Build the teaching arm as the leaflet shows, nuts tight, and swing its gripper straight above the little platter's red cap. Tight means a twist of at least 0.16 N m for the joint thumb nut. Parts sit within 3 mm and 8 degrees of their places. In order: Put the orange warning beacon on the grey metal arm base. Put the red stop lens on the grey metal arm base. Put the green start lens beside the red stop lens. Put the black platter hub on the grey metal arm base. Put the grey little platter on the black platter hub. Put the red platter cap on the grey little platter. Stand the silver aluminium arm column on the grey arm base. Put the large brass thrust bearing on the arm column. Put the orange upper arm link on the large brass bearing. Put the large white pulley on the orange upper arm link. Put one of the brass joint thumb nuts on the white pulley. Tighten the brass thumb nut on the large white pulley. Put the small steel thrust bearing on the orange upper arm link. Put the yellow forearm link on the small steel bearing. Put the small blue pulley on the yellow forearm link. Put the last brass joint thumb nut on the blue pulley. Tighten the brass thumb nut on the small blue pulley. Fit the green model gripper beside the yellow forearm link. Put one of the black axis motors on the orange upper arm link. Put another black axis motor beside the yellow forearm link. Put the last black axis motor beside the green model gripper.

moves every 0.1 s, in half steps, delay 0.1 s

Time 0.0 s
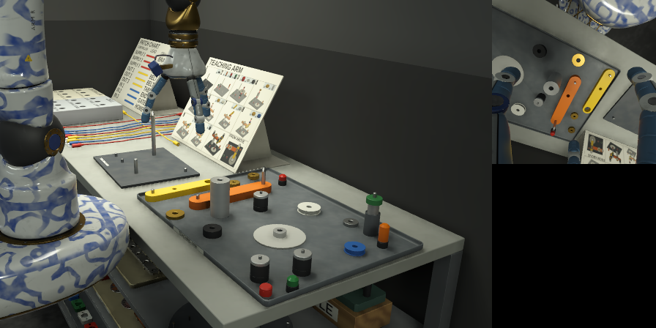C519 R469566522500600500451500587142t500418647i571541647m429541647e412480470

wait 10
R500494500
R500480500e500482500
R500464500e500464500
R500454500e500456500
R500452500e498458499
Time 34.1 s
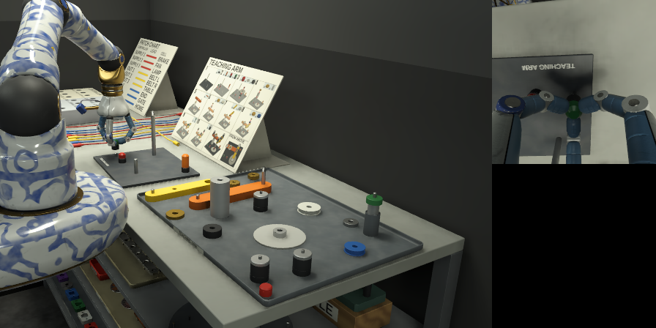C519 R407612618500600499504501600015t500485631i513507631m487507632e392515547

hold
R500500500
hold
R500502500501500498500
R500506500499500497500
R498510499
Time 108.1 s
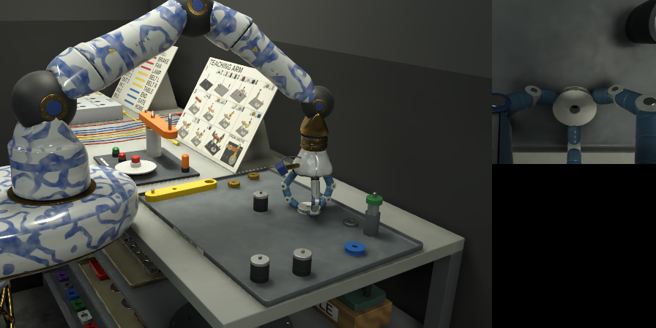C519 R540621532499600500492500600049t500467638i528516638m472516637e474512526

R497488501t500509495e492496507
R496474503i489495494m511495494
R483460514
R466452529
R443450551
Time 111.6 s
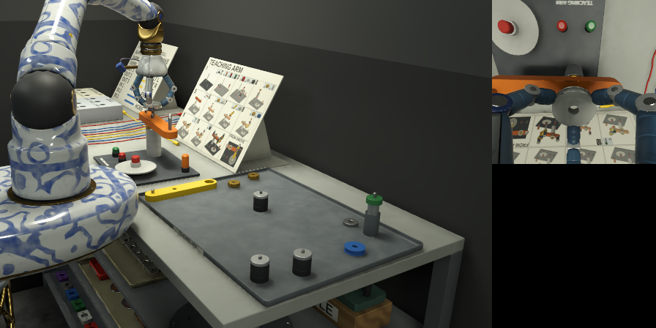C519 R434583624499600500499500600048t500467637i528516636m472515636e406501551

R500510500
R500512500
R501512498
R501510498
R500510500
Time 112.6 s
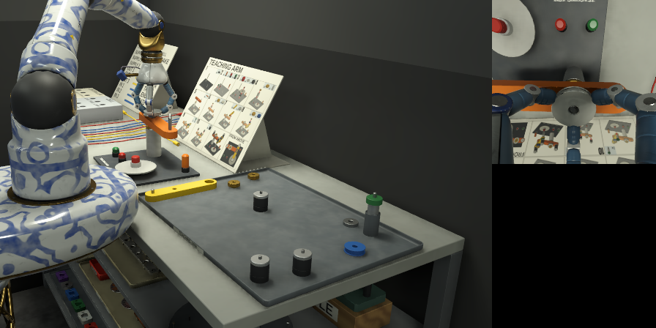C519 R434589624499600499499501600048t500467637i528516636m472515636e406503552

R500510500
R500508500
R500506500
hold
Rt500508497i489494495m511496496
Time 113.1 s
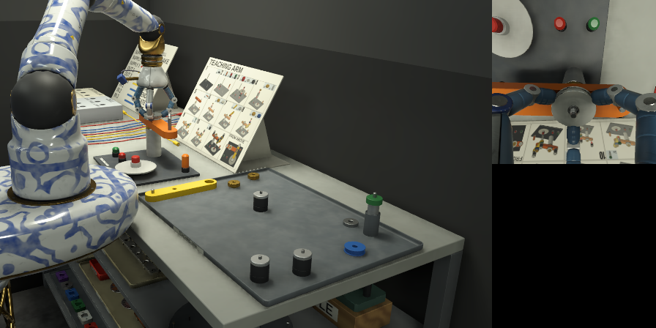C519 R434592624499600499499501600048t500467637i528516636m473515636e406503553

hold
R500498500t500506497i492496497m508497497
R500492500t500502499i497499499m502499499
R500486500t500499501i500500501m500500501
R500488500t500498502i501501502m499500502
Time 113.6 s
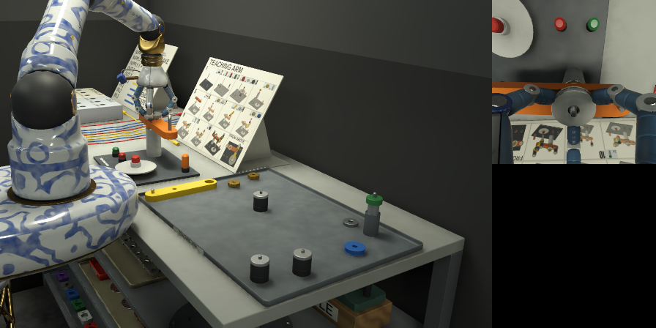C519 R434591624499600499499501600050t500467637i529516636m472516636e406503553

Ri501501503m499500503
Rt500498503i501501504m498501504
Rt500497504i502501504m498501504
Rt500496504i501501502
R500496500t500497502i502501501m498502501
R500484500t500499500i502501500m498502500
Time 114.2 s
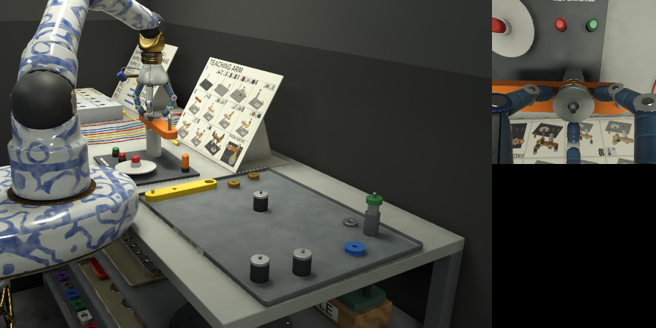C519 R434590624499600499499501600057t500462642i532518642m468517641e406503552

R501468498500498500500t500502497i500500496m500501496
R502446496500492500500t500506492i494497491m506497491
R510432490500482500500t500504493i493496492m503498494
R533430468500472500500t500504494i497498495m503498495
R559444446500464500500t500500498i498499498m503498498e521456461
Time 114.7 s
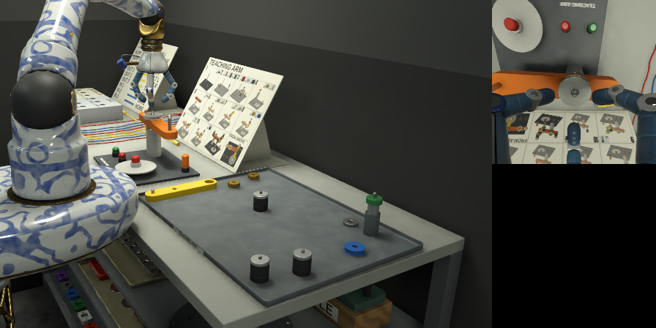C519 R435579624499600500492500600049t500466636i527516634m472516635e408498549

R577476430500460500500t500500499e525458462
R582510424498460499500t500501499
R587530420498460499500t500504499
R583536422498462499500t500502500i497498499m503499499
R582538424498462499500t500504499i493496497m507496497
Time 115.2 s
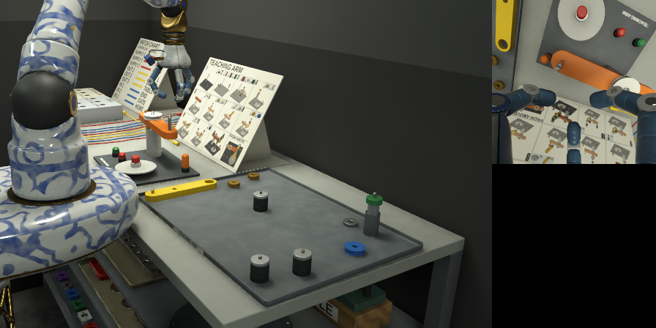C519 R455575605499600500457500590044t500468633i526515632m475514633e416487539

R582540424500460500500t500499500i499500500m501500500
R583540422500460500500t500502498i497498499m503498499e541494484
R583542422500462500500t500501500i504502502m496502502
R581548426499462497500t500501500m497502501
R579554429499460497500
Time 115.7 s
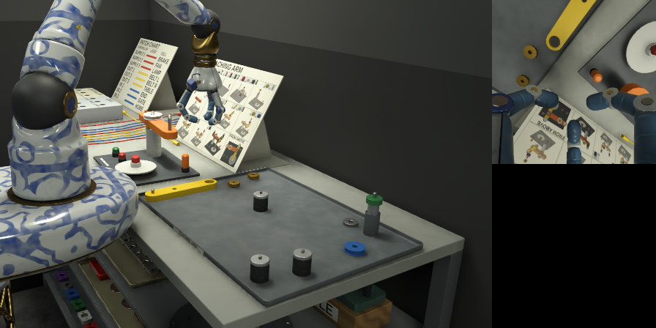C519 R477586584498600500428499569037t500471632i522513631m478512632e428485533

R571566436501460498500
R560576444500462500500
R540576460500468500500e546530511
R524568477501474498500
R510552490
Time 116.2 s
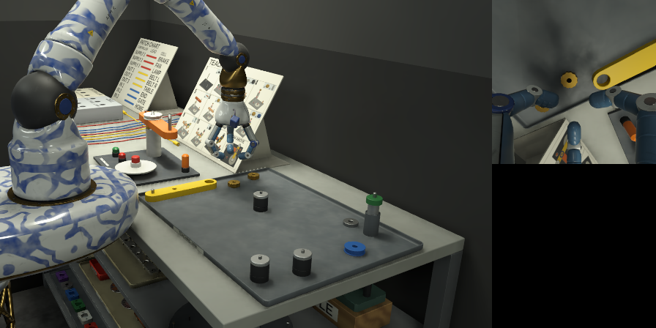C519 R494605569498600500408499540042t500471633i525514633m475514633e443490533

R505534496501496498500
R501514498
hold
hold
R500500500
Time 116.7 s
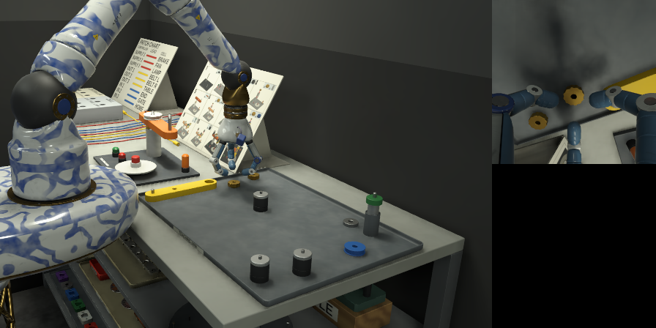C519 R495613567499600500406499534042t500471633i525514633m475515633e446494535

R500502500
R500512500
R500524500
R500532500
R500532500
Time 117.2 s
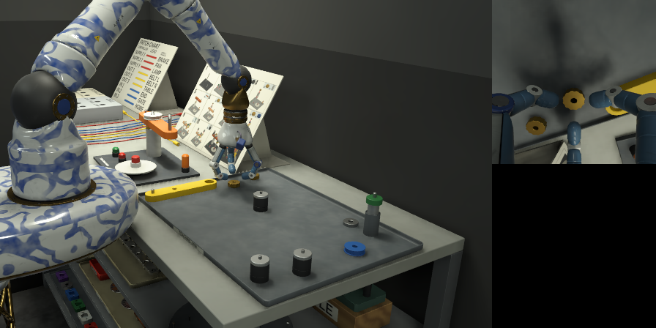C519 R495616567499600500406499534042t500471633i525514633m475515633e447495536

R500524500
R500516500t500505500i497498500m503498500
R500510500t500510500i492496500m508495500
R500506500t500512500i489494500m510494500
Rt500501499i498499499m502499499
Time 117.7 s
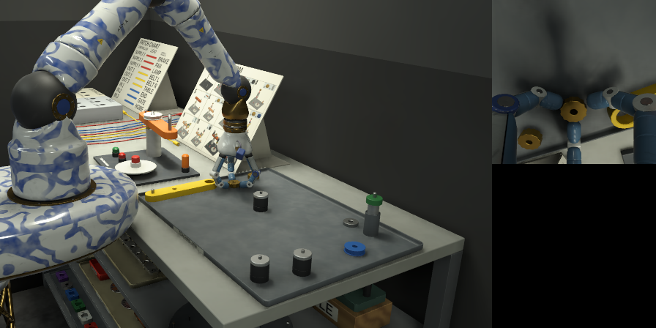C519 R495622567499600500406500534030t500478633i521512633m480512633e450499537

Rt500501497i495497495m505497495
Rt500505494i490494491m510494491
Rt500508495i488493492m512493492
R500496500i489494494m510494494
R500484500
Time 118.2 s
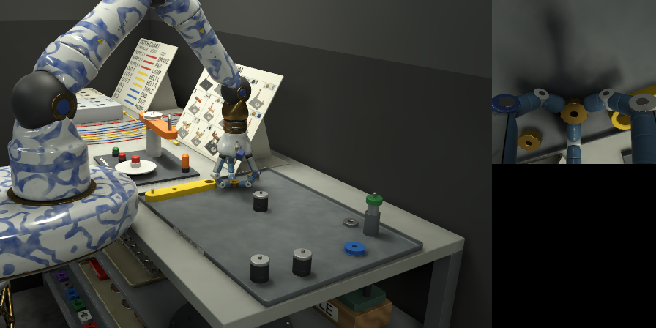C519 R495622567499600500406500534026t500479630i518510630m482510630e450499537

R500466500500496500500i490495494
R498446499500484500500
R493426505500472500500e474462477
R478410520500456500500e463456475
R462404536500444500500
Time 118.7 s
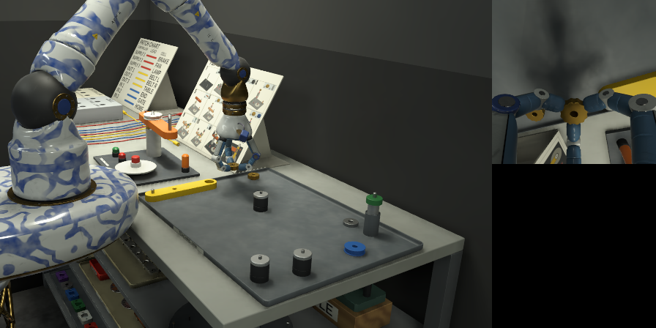C519 R494608568500600500402500519026t500479631i518510631m482510630e446492533

R445414550497440501500
R432428563497438501500
R422442572500438500500
R419452574500438500500
R419456574499438502500
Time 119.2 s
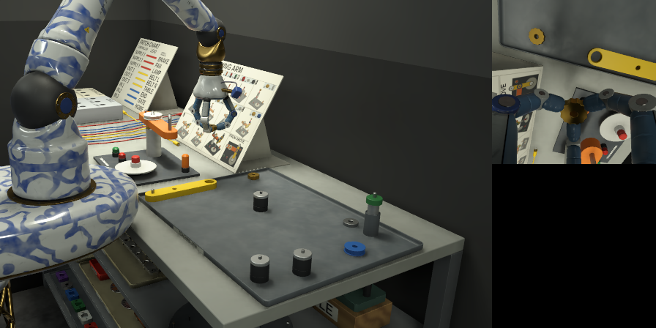C519 R477588584500600500407500463026t500479631i518510631m482510630e436484528

R418458576499438502500e474504518
R418460576501440503500e475508521
R415462577502438501500
R418464576500440500500
R415468577500440500500
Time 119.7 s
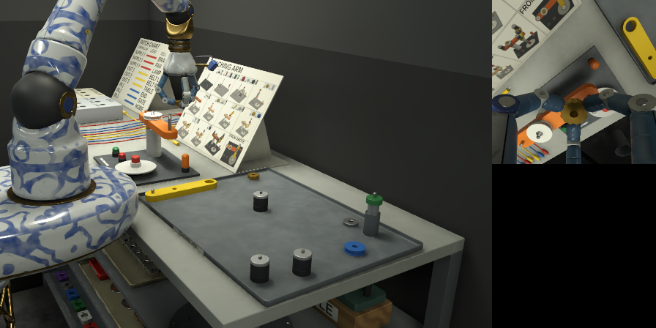C519 R455577605500600500443500418026t500479631i518510631m482510630e429485533

R414484578499438502500e514538537
R420506572501440503500e546552541
R444532556502450501500e561558535
R465548535502462501500e560558528
R482544516504478502500e544538515
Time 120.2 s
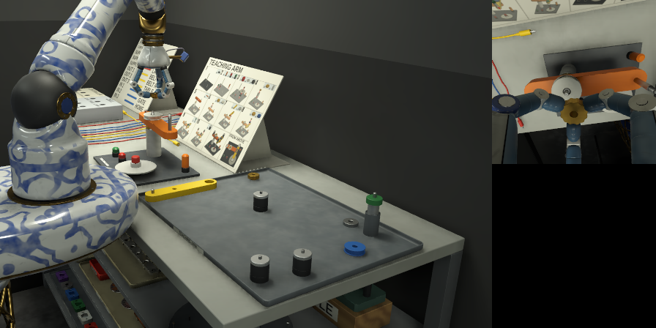C519 R436577622500600498489498401026t500479631i518510631m482510630e435496543

R494532506e522518505
R498516499e508506502
hold
hold
hold
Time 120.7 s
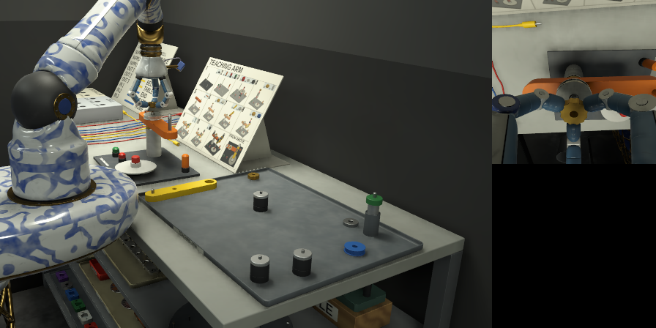C519 R434584624500600500499500400026t500479631i518510631m482510630e441502545

R500502500
R500506500
R500510500
R498510499
R498510499
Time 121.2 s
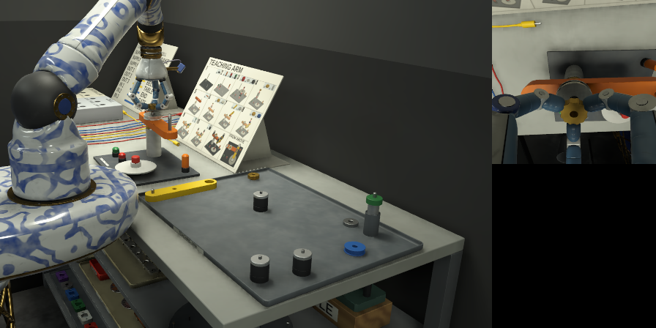C519 R434586624500600500499500400026t500479631i518510631m482510630e441502546

R500510500
R500510500
R500508500t500507496i491494494m509494495
hold
hold
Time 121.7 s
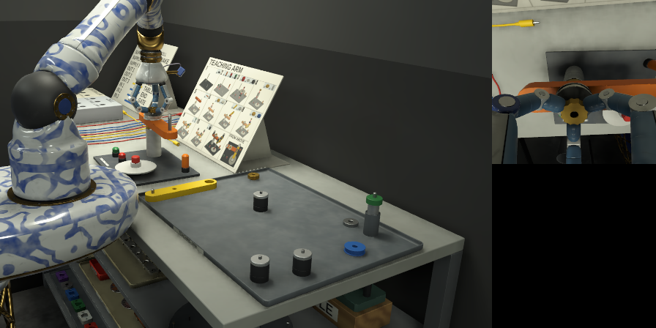C519 R434588624500600500499500400026t500479630i518510631m482510630e441503546

R500500500500546500500
R500500500500594500500
R500500500500614500500
R500500500500616500500
R500500500500614500500
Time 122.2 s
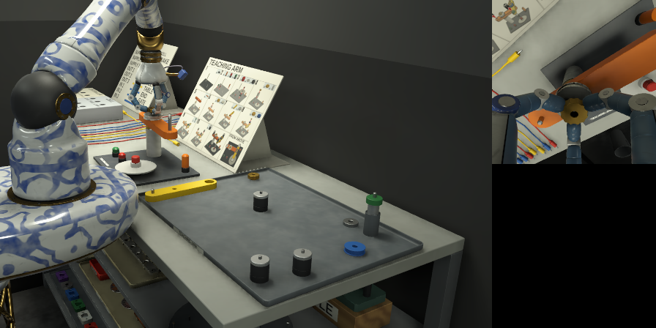C519 R434588624500600500437500422026t500479630i519510631m482510630e438502546

R500500500500614500500
R500500500500614500500
R500500500500616500500
R500500500500616500500
R500500500500614500500
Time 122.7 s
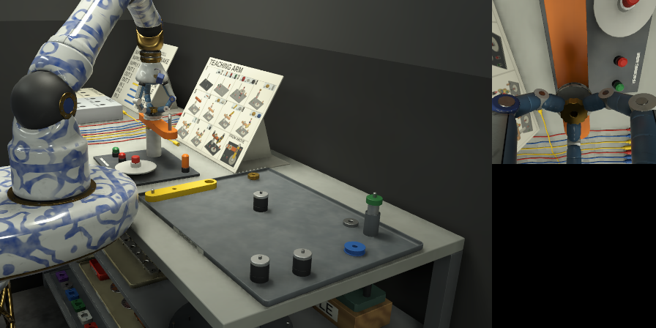C519 R434588624500600500402500518026t500479630i519509631m482510630e431499547

R500500500500614500500
R498500499500612500500
R498500499500612500500
R498500499502614501500
R500500500502616501500
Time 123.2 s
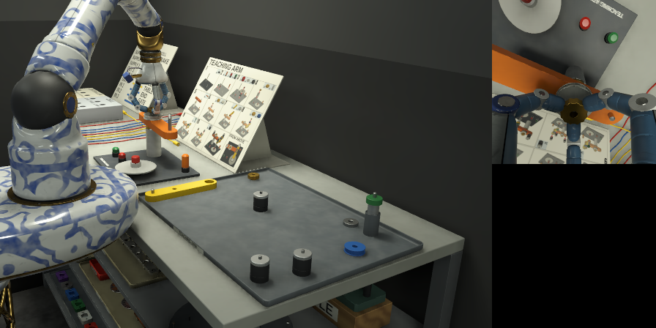C519 R434589624500600500469500595026t500479630i519509630m482510631e425499548

R500500500500614500500
R498500499500616500500
R498500499500614500500e468502505
R498500499500614500500
R497500501500616500500
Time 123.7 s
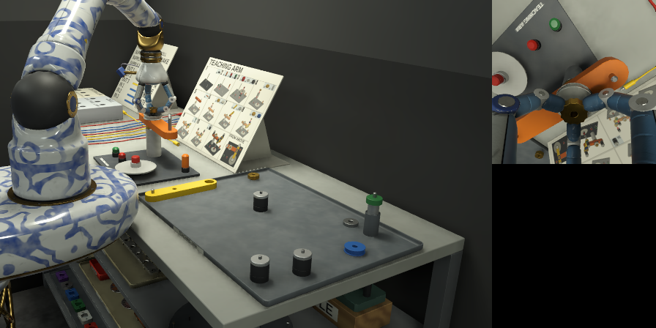C519 R434589624500600499568500573026t500479630i519510631m482510631e418499549

R498500499501616498500
R500500500501612498500
R499500502502614501500
R497500501502614501500i489495494m508493494
R498500499501616498500
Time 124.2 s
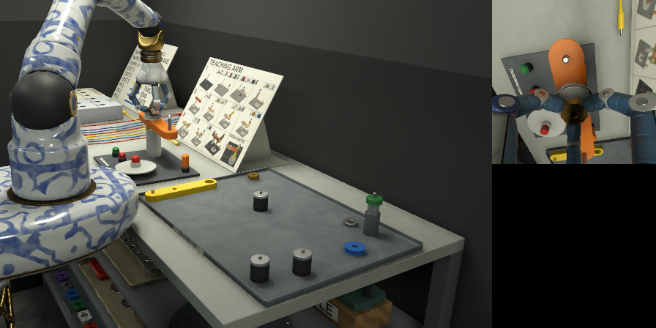C519 R434589624499600500597501474026t500479630i519510631m482510631e412500550

R498500499501614498500
R498500499500614500500
R498500499500614500500
R498500499500610500500
R498500499500600500500t500505497i492496495m506495496
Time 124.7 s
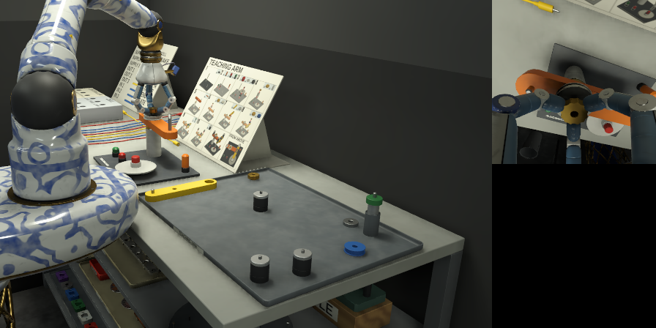C519 R434589624500600500523500403026t500479630i519510631m482510630e405502552

R498500499498566499500t500502499i497499499m502498499
R498500499498526499500t500499500i500501500m499500500
R500500500500506500500t500499500i501501500m499501500
Rt500498500i501501500m498501500
Rt500498500i501501500m498501500
Rt500496500i503502500m497502500
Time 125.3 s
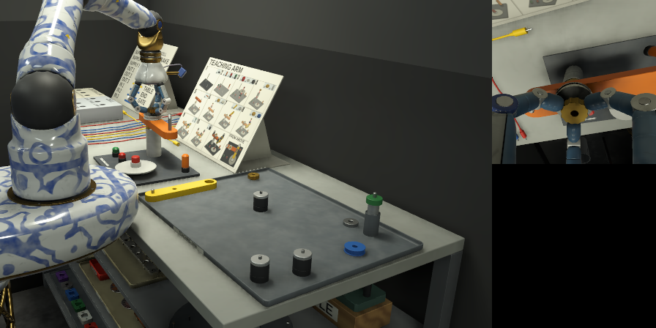C519 R434589624500600500483500402030t500477631i521511631m481511631e403504553

R500500500
Rm498501500
R500500500500492500500t500498501i501501501m498501501
R500500500500452500500i501501501m498501501e503498499
R501498498500410500500t500499501i501501501
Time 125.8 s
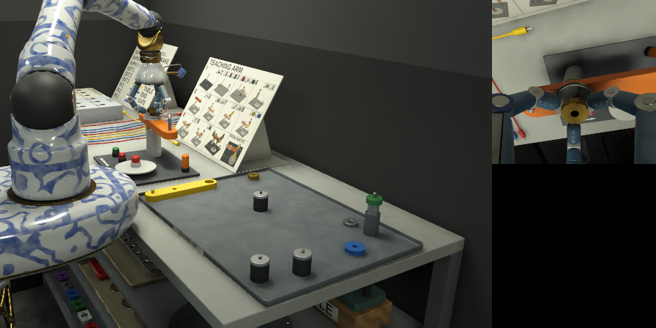C519 R434589624500600500485500401037t500473631i524513631m477513631e403504553

R501498498500390500500t500499501m499501501
R501498498500388500500m499501501
R500500500500384500500
R500500500500384500500
R500498500500386500500
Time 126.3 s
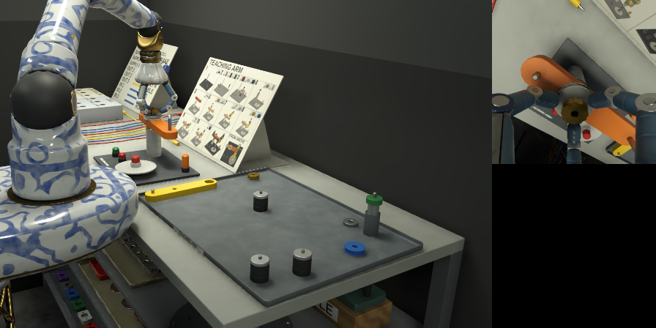C519 R434589624500600500573500432040t500471632i524514632m476514633e408501551

R500500500500386500500
R500500500500386500500
R500498500500386500500
R500498500498386499500
R503500499498386499500
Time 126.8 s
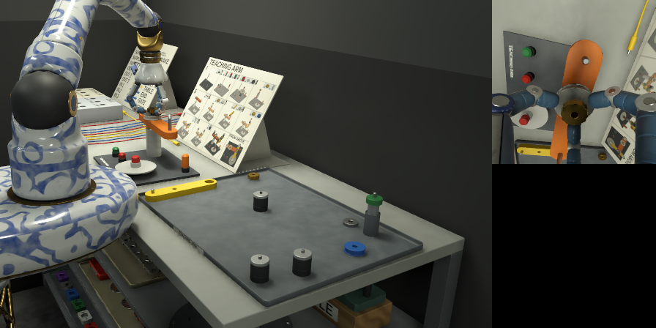C519 R434589624500600500595500532041t500471632i524514632m476514633e415499550

R502500501499386502500
R500500500499386502500e520500497
R500500500500386500500
R498500499500384500500
R501500498498386499500
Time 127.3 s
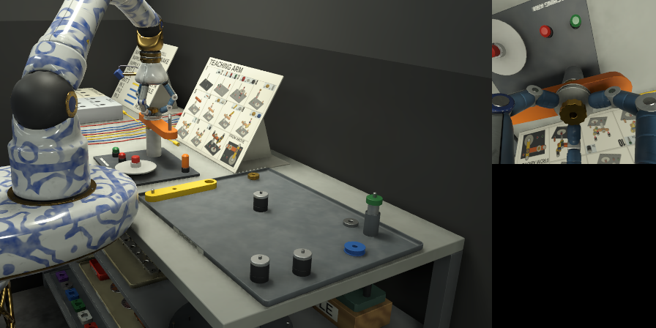C519 R434589624500600500517500599041t500471632i524514632m476514633e421498549

R503500499498386499500
R500500500500386500500
R500498500499386502500
R500498500500386500500
R500500500500386500500
